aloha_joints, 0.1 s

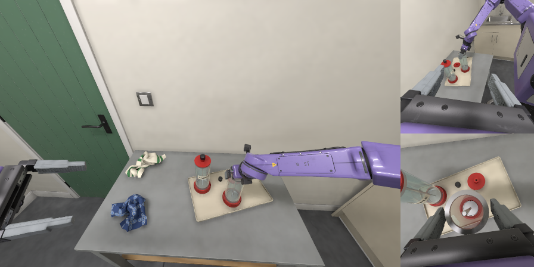R joints 132 34 39 118 67 51 63, 531 -147 207, 47 5 -88, 11 -99 0, 94. L joints 147 126 84 141 115 96 -72, 273 263 479, 40 -84 -36, -91 -30 -30, 94. Torso joints 780. Base. Camera 137 4 731, 80 4 -60, 5 -100 0
[2.568, 2.206, 1.471, 2.467, 2.001, 1.679, -1.263, 1.00, 2.311, 0.591, 0.683, 2.061, 1.161, 0.899, 1.107, 1.00, 0.780, 0.000, 0.000, 0.000]

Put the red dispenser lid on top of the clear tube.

[2.568, 2.206, 1.471, 2.467, 2.001, 1.679, -1.263, 1.00, 2.323, 0.596, 0.685, 2.067, 1.171, 0.905, 1.097, 1.00, 0.780, 0.000, 0.000, 0.000]
